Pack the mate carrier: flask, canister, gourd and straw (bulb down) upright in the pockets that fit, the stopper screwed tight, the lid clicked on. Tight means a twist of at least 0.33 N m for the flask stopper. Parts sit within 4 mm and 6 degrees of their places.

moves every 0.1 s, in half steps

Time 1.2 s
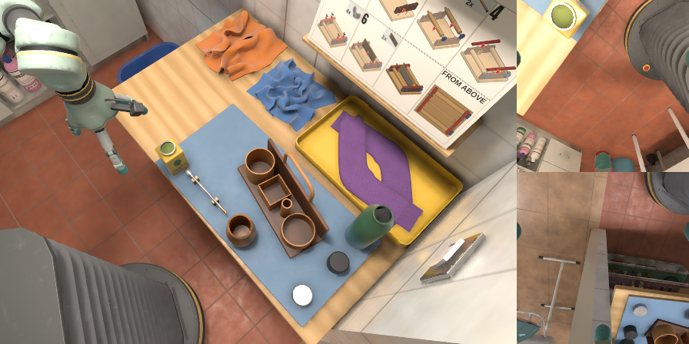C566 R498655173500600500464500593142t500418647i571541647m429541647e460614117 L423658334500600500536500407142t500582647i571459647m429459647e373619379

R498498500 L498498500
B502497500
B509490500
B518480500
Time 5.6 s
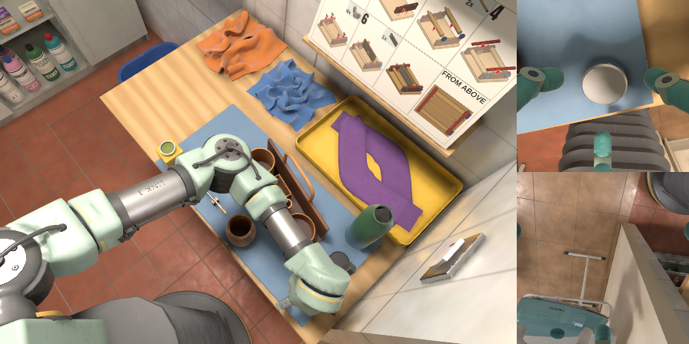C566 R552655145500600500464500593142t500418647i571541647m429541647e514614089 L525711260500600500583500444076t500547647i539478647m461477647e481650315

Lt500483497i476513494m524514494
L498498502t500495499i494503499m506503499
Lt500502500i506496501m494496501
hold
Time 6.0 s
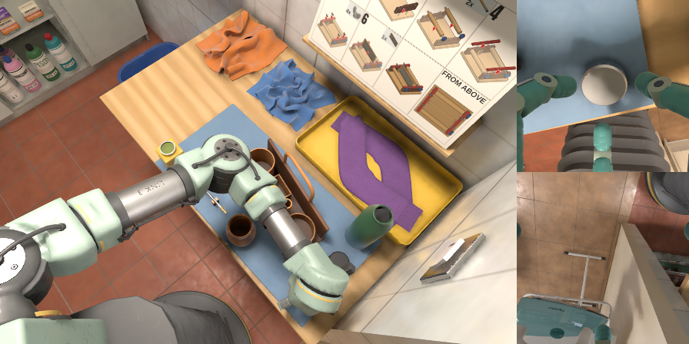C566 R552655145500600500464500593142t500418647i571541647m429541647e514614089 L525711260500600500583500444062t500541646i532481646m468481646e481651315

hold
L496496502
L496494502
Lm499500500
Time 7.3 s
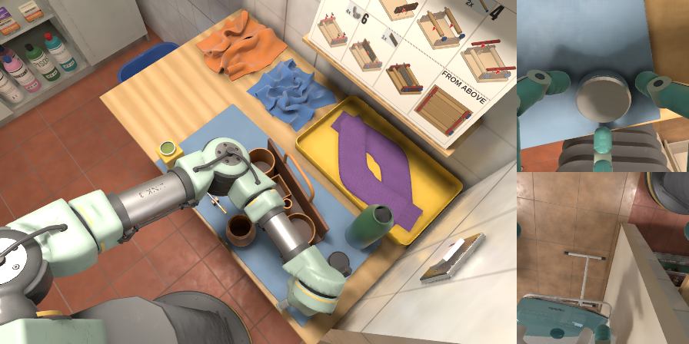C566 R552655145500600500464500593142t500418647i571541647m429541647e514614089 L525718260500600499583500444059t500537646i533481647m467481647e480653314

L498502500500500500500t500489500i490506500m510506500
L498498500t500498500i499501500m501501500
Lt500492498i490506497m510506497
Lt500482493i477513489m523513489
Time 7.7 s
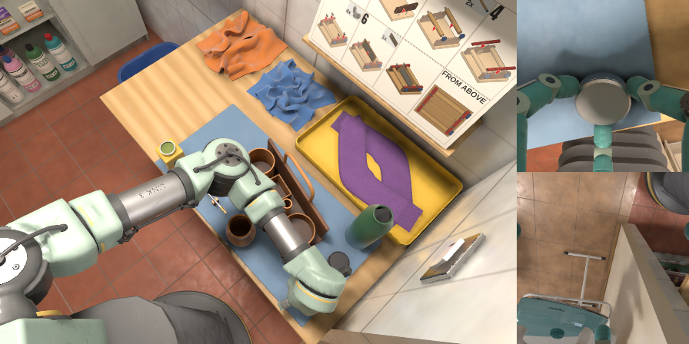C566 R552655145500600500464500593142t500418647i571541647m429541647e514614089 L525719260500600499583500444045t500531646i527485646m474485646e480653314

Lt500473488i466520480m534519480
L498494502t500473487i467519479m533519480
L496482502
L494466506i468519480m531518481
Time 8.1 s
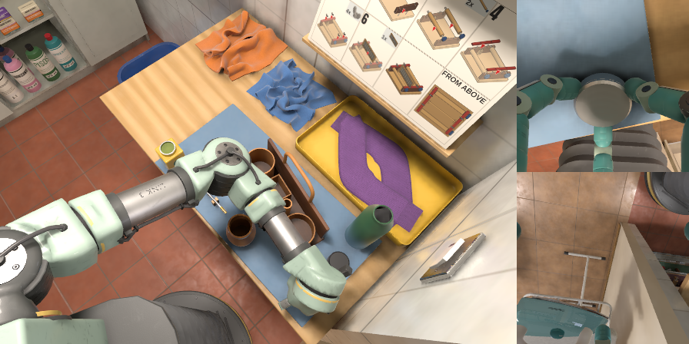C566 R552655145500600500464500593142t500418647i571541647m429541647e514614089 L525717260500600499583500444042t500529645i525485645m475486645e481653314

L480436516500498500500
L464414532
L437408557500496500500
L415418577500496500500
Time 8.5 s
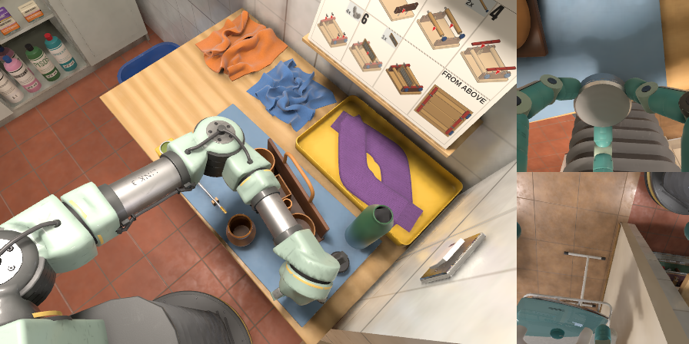C566 R552655144500600500464500593142t500418647i571541647m429541647e514614089 L520706264500600500583500445042t500529645i525485645m475486645e478645321

L399436593500494500500
L393450601500494500500
L389462603500494502500
L389468603500494502500
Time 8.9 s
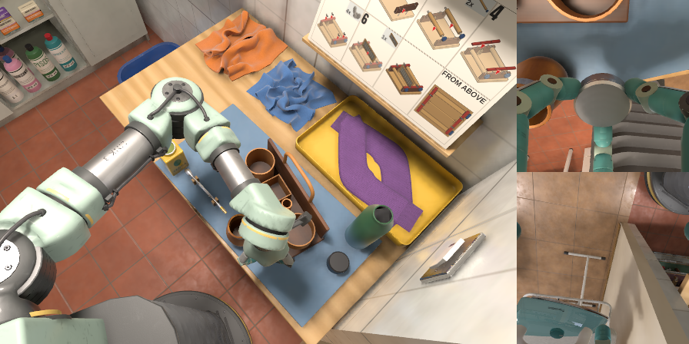C566 R552655145500600500464500593142t500418647i571541647m429541647e513614088 L500696284501600500586499448042t500529645i525485645m475486645e460638338

L389470603500494502500
L389468603500494500500
L389468603500494502500
L387470603500494500500
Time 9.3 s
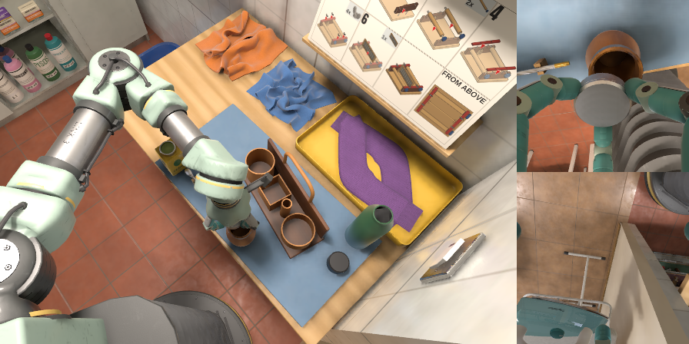C566 R552655145500600500464500593142t500418647i571541647m429541647e513614088 L482690302500600499587499451042t500529645i525485645m475486645e433631349

L387470603500494502500
L389472603500494500500
L391472603500494502500
L391472603500494500500i469520480
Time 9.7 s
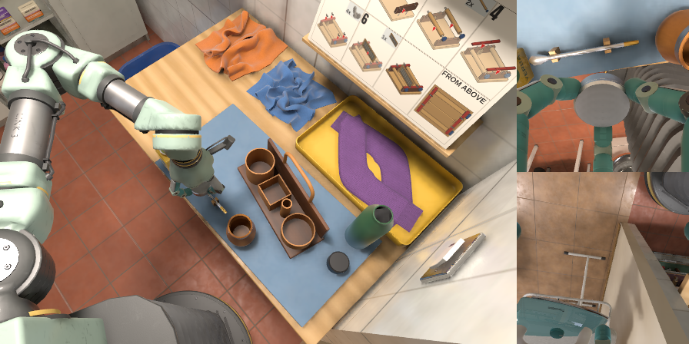C566 R552655145500600500464500593142t500418647i571541647m429541647e514614089 L465686318501600499589499454042t500529645i525485645m475486645e402622350

L391470603502494500500
L391472603502494500500
L395476597502494502500
L403484589500494502500
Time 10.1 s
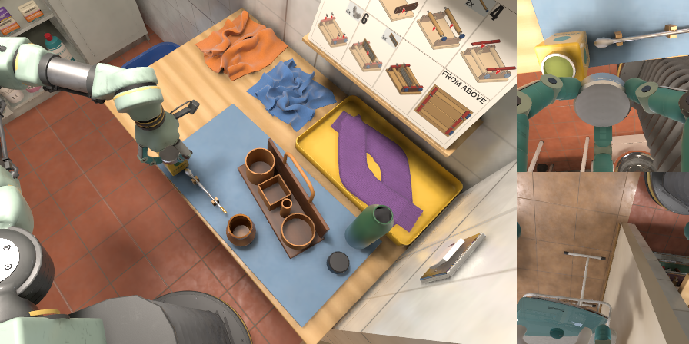C566 R552655145500600500464500593142t500418647i571541647m429541647e514614089 L444681338500600500591500458042t500529645i525485645m476486645e377614343

L427494567500496500500
L452506543
L476508518
hold
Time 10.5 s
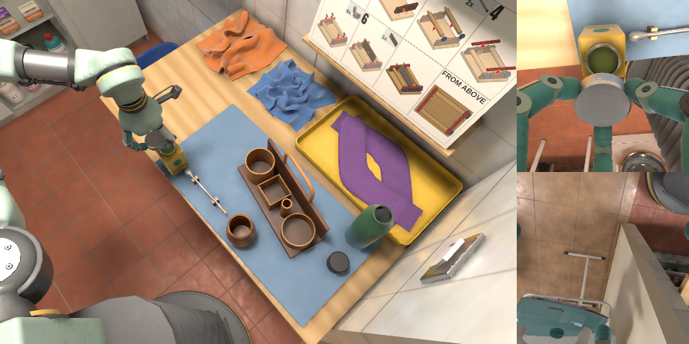C566 R552655145500600500464500593142t500418647i571541647m429541647e514614089 L436682346500600499591499459042t500529645i525485645m476486645e368610338

L498498500
hold
hold
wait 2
L500498496
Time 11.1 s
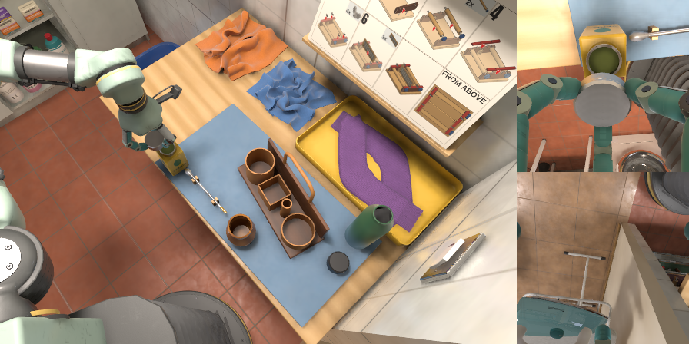C566 R552655145500600500464500593142t500418647i571541647m429541647e514614089 L436682346500600499591499459042t500529645i525485645m476486645e368610337

hold
hold
hold
L506512504496500504500
L514528510492500510500
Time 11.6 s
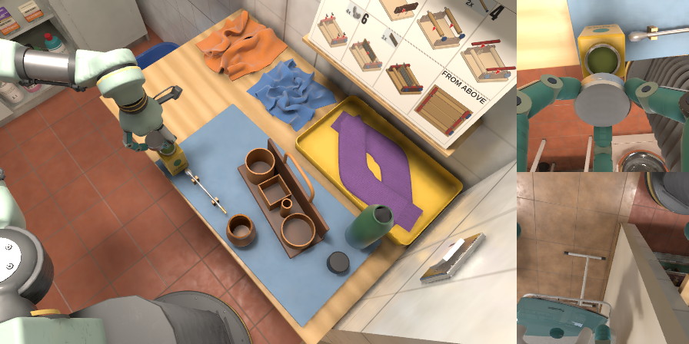C566 R552655145500600500464500593142t500418647i571541647m429541647e514614089 L437683346500600499591500459042t500529645i525485645m476486645e368610338

L522546518486500518500
L526554520486500520500
L520548514490500514500
L508536504494500508500
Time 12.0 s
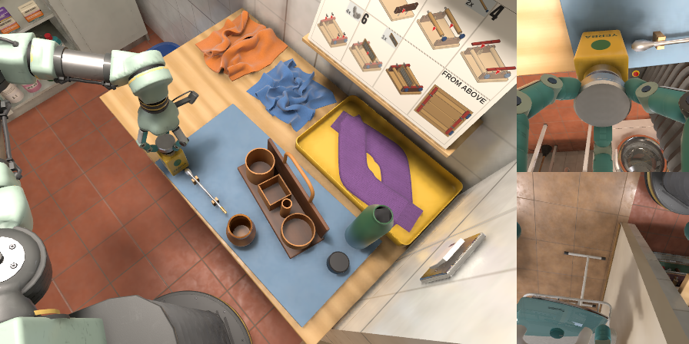C566 R552655145500600500464500593142t500418647i571541647m429541647e514614089 L441691349489599491591506459042t500529645i525485645m476486645e380615344

L494518496
L486506492502498498500
L486500492508498492500
L492500494512500486500
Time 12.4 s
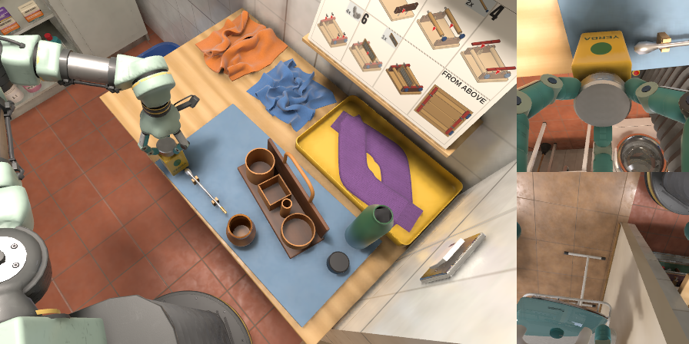C566 R552655145500600500464500593142t500418647i571541647m429541647e514614089 L440694348490599492591506460042t500529645i525486645m476486645e379614344

L496504496514500482500
L496504498512500482500
L496502498508500488500
hold
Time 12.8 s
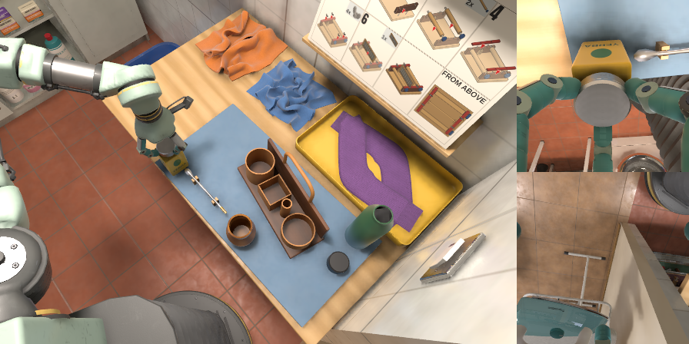C566 R552655145500600500464500593142t500418647i571541647m429541647e514614089 L440695348500600499592500460042t500529645i525486645m476486645e374612341

Li469521481
hold
hold
L500506498
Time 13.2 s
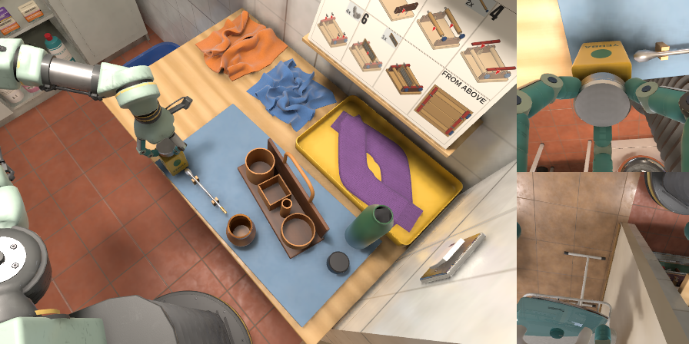C566 R552655145500600500464500593142t500418647i571541647m429541647e514614089 L440695348500600499591500460042t500529645i526486645m476486645e374612341

L500514498
L498522498
L498522498
L498518498
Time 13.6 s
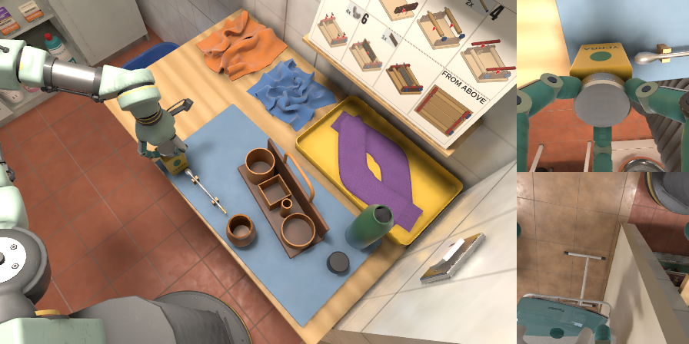C566 R552655145500600500464500593142t500418647i571541647m429541647e514614089 L440697348500600500592499460041t500529645i526486645m476486645e375612342

Li467518480
hold
hold
L496502498
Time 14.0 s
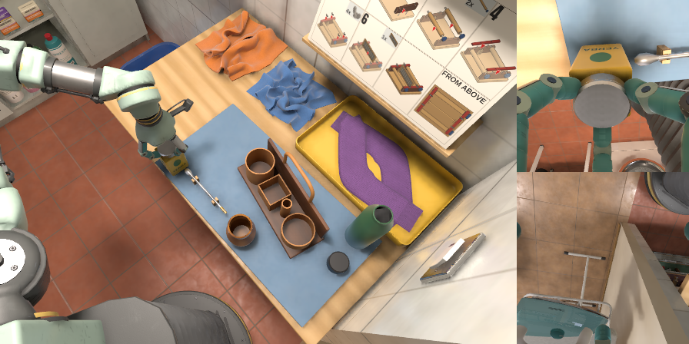C566 R552655144500600500464500593142t500418647i571541647m429541647e514614089 L440697348501600500592500460041t500528645i526486645m476486645e375612342

L496486498e496506498
L498452500
L502414498
L518388492500502498500
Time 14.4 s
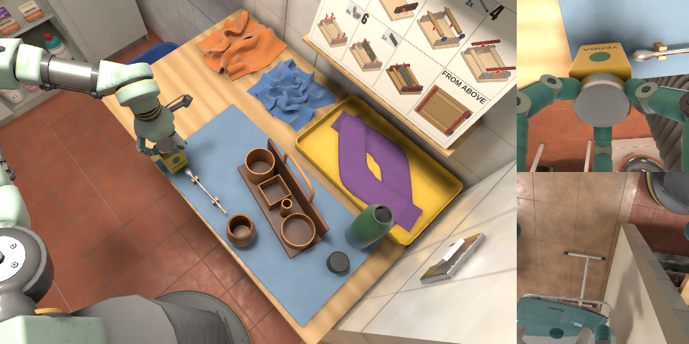C566 R552655145500600500464500593142t500418647i571541647m429541647e514614089 L440694348500600499591500460041t500529645i525485645m476486645e373612341

L538388480500504498500
L574410469498506496500
L602438463498508494500
L624462457498510492500
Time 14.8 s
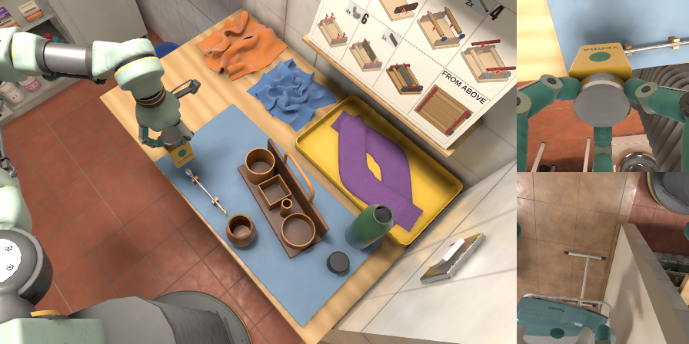C566 R551655145500600500464500593142t500418647i571541647m429541647e514614089 L450675344502600499590497457041t500529645i525485645m476486645e379613344

L632472455498510492500
L631476451498510492500e632536539
L629476451498510492500e634528529
L629474449500510490500i468520481m532517481
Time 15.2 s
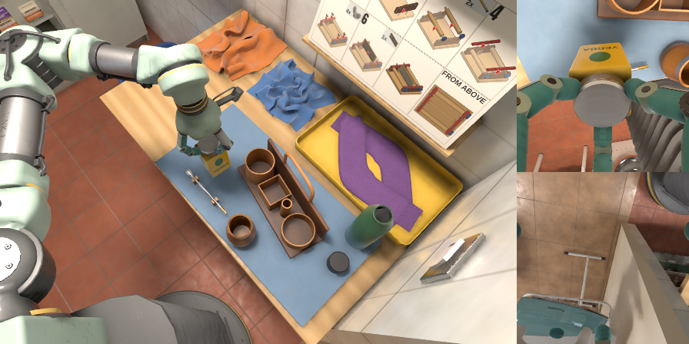C566 R552655145500600500464500593142t500418647i571541647m429541647e514614089 L471672337506600497587493452041t500529645i525485645m476486645e401620350

L631476451500510490500
L629482449500510490500
L623492453500510492500
L600516461500508492500
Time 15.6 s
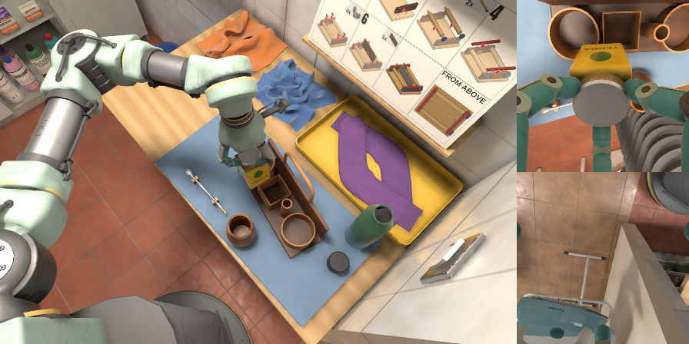C566 R552655145500600500464500593142t500418647i571541647m429541647e514614089 L497668327511599496583488446041t500528645i526485646m477485645e424623351

L574538473500506494500
L540548486500504496500
L516542494
L500526500
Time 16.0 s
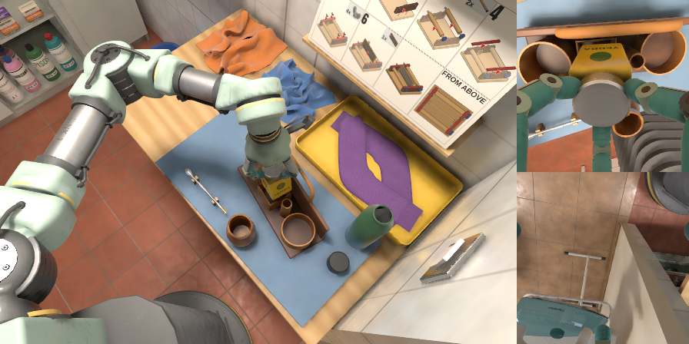C566 R552655145500600500464500593142t500418647i571541647m429541647e513614088 L507675323513599495582486444041t500528645i526486646m477485645e433627349

hold
L498500500500500498500
Lt500475489i467520479m530519481
hold
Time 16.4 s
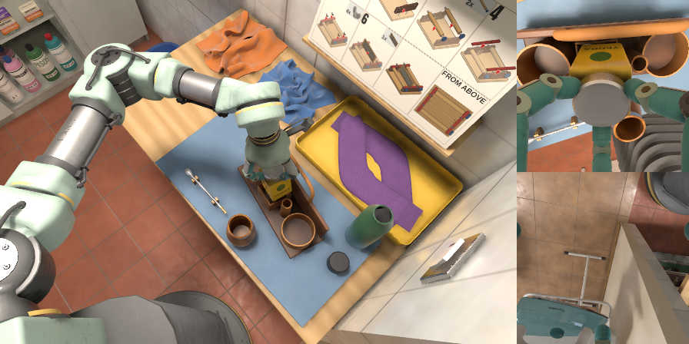C566 R552655145500600500464500593142t500418647i571541647m429541647e513614088 L507677323514599495581486444041t500528645i526486646m477485645e433628349

hold
L496504500
L496512500502498500500
L498518500
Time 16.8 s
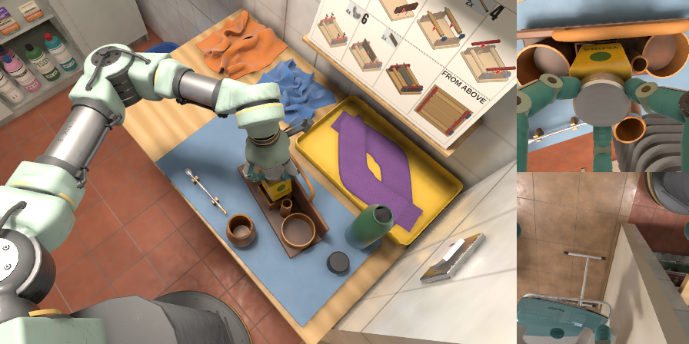C566 R552655145500600500464500593142t500418647i571541647m429541647e513614088 L507678323514599495581486444041t500529645i526486645m476486645e433629349

L498518500
L492512502
L486506502502500500500
L492500502504500508500
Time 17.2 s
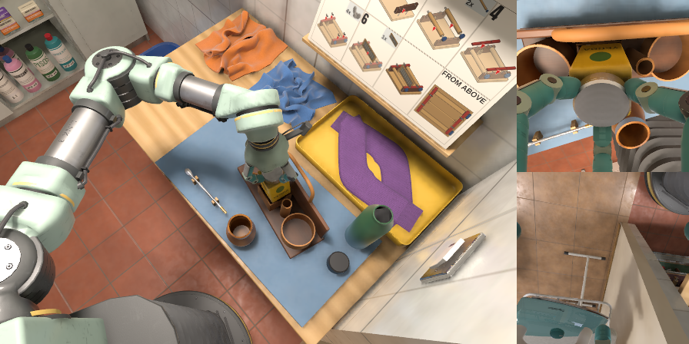C566 R552655145500600500464500593142t500418647i571541647m429541647e513614088 L507681324514599496582486444041t500529645i526486645m476486645e432630349

L504502498504500516500
L518504494504500520500
L522508494506500520500
L516506494506500514500
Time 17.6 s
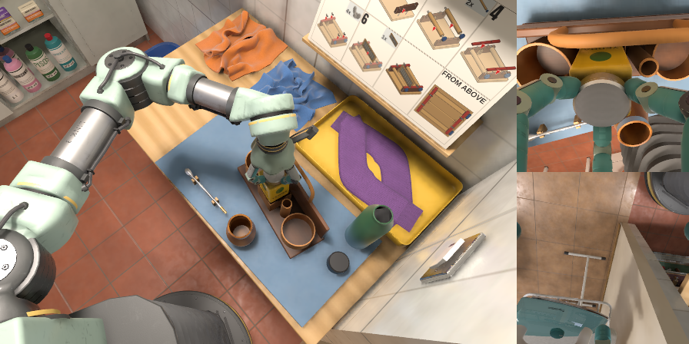C566 R552655145500600500464500593142t500418647i571541647m429541647e513614088 L508683323504600499583496444041t500529645i526486645m476486645e440629348

hold
hold
hold
hold
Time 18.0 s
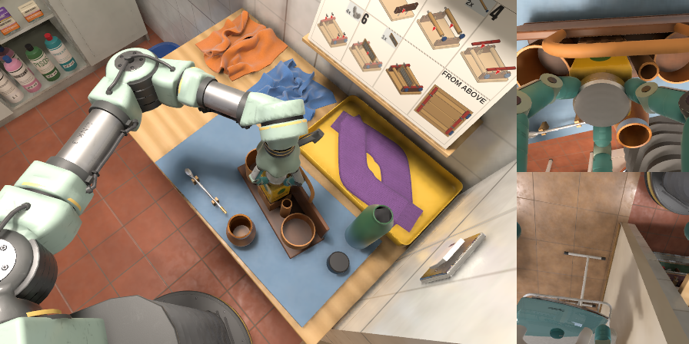C566 R552655145500600500464500593142t500418647i571541647m429541647e513614088 L509683323501600501583500444041t500529645i526486645m476486645e443629347

hold
hold
L498506500
L498520500
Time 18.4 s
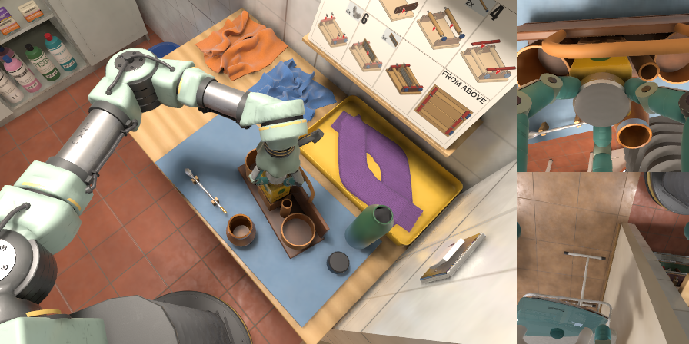C566 R552655145500600500464500593142t500418647i571541647m429541647e513614088 L509683323501600501583500444041t500529645i526486645m476486645e443629347

L498538500498500500500
L500552500
L500548500
L500536500
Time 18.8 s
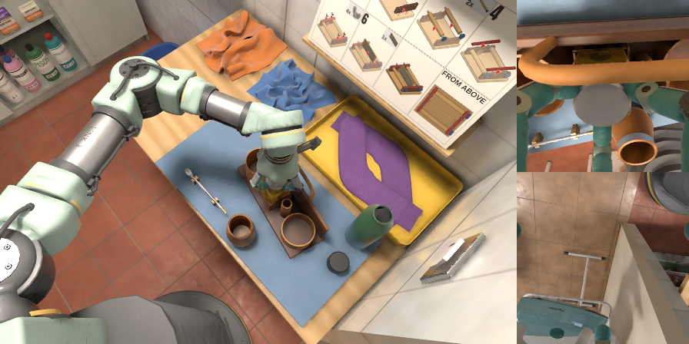C566 R552655145500600500464500593142t500418647i571541647m429541647e513614088 L509693323500600500583500444041t500529645i526486645m476486645e442633346

L498518500
hold
hold
Lt500480492i474515486m524514487
L498500500t500493498i491506497m509505497
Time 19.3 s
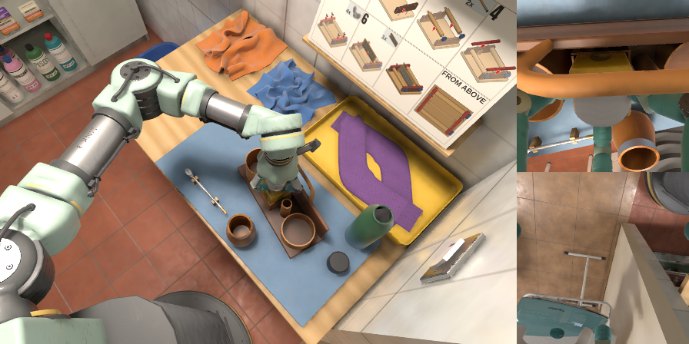C566 R552655145500600500464500593142t500418647i571541647m429541647e513614088 L509694323501600500583499444041t500529645i526486645m476486645e442634346

Lt500501500i501500500m499500500
Lt500502500i501499500m498499500
Lt500503500i502499500m498499500
Lt500503500i503498500m497498500
Lt500507501i506496501m492496501
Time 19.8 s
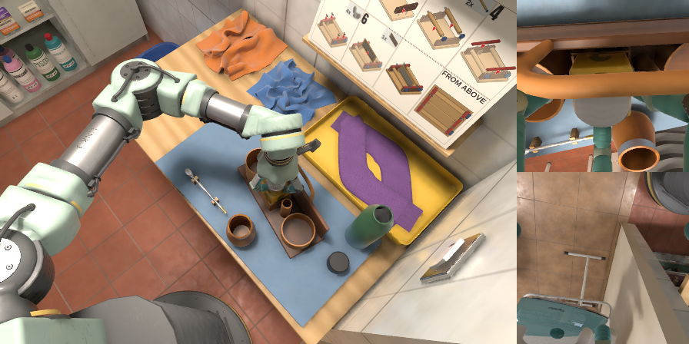C566 R552655145500600500464500593142t500418647i571541647m429541647e513614088 L509694323501600500583499444048t500533645i528484645m473484645e442634346

Li508495501
Li508495502
Li508495501
L498498502t500501500i507496501
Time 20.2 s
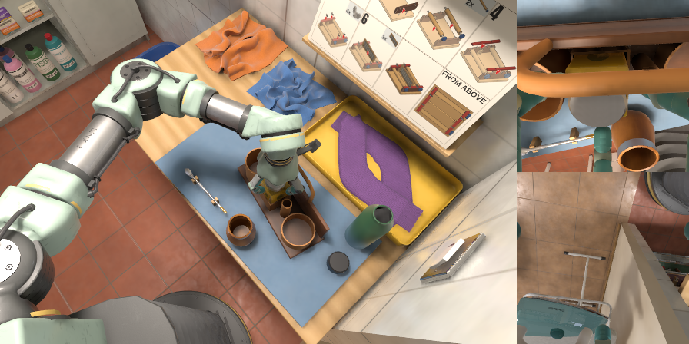C566 R552655145500600500464500593142t500418647i571541647m429541647e513614088 L509694323501600500583500444060t500538646i532481646m467481646e442634346

L496486500i507496501
L492472496t500503500i507496501m497499500
L478456478500498500500i502499500
L458450454500496500500t500505500m495497500
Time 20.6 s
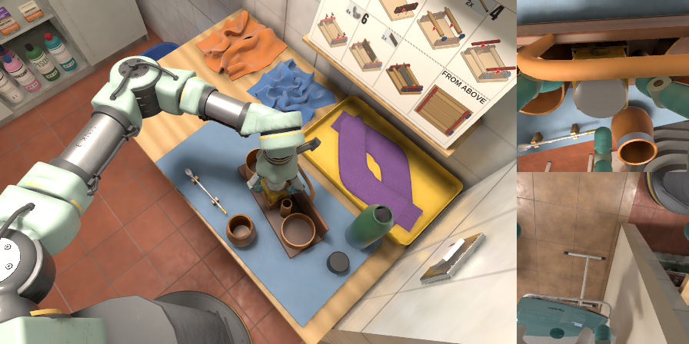C566 R552655145500600500464500593142t500418647i571541647m429541647e513614088 L509692322501600500583500444068t500540646i540477647m465480646e442633346

L435468425500492500500t500505500
L419494403500490500500t500505500i501499500m496497500
L415520399498490500500t500505500i503499500m496497500
L421532409498492500500t500504500i503498500m496498500
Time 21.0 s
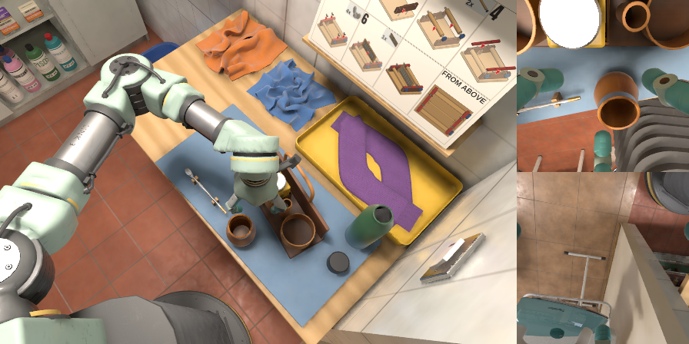C566 R552655145500600500464500593142t500418647i571541647m429541647e513614088 L496688307501600501586499448077t500546646i540477647m460477646e438633347

L441536435498494502500
L462532460
L482520482
hold
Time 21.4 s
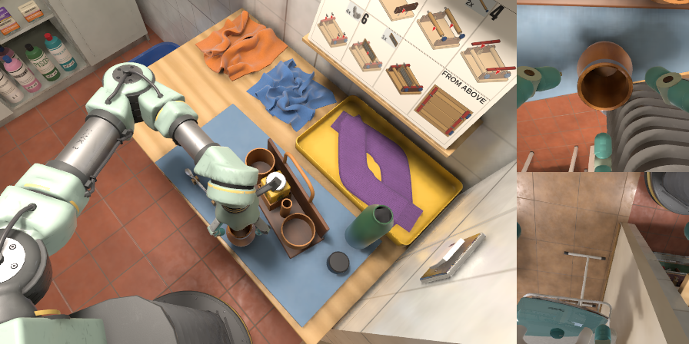C566 R552655145500600500464500593142t500418647i571541647m429541647e514614089 L488694299500600500587500451081t500549646i542476646m458476646e437638347

hold
hold
L498498500
hold
hold
L498500502
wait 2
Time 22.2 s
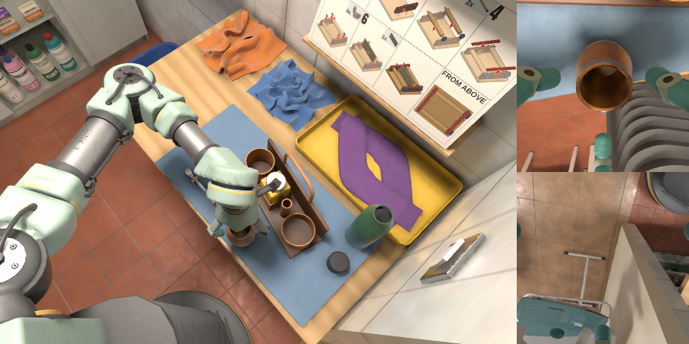C566 R552655145500600500464500593142t500418647i571541647m429541647e513614089 L488694298500600500587500451082t500549646i542475646m458476646e437638346

L496498500
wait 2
L498506498
L496516496
L496532496
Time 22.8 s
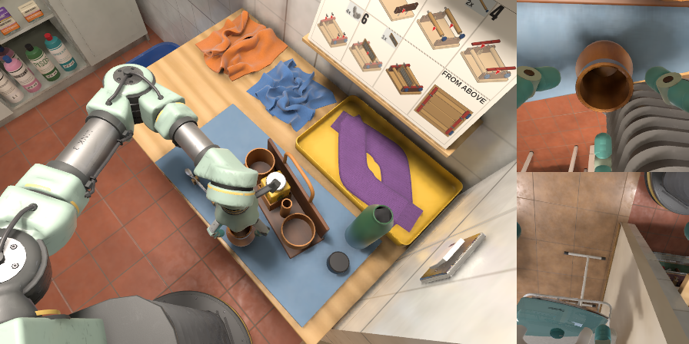C566 R552655145500600500464500593142t500418647i571541647m429541647e513614088 L488695298500600500587500451082t500549646i542475646m458476646e437639346

L496542496500498498500
L496540498
L496532498t500496500i496502500m504502500
L498518500t500488500i490506500m511506500
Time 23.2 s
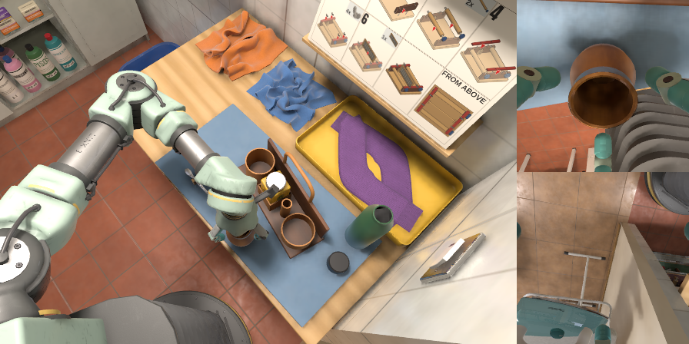C566 R552655145500600500464500593142t500418647i571541647m429541647e513614089 L488702298501600500587499451082t500549646i542475646m458476646e436643346

Lt500488500i490506500
L498502500t500488500i490506500m510506500
Lt500498500i498502500m502501500
Lt500493498i490506497m509505497
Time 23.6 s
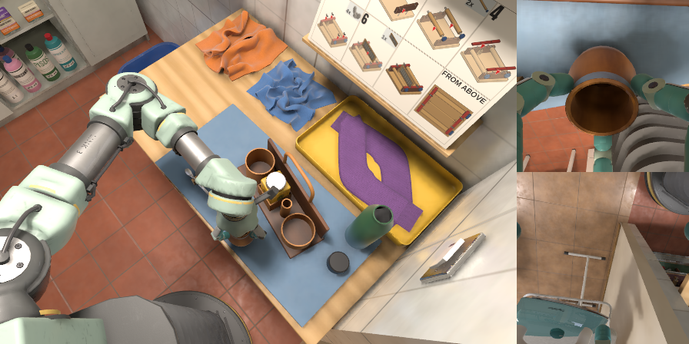C566 R552655145500600500464500593142t500418647i571541647m429541647e513614089 L488704298501600500587499451056t500536647i532482647m469482646e436643345

Lt500486495i482510493m517510493
Lt500480493i476513490m524514490
L498494500t500482494m522513491
L500482498
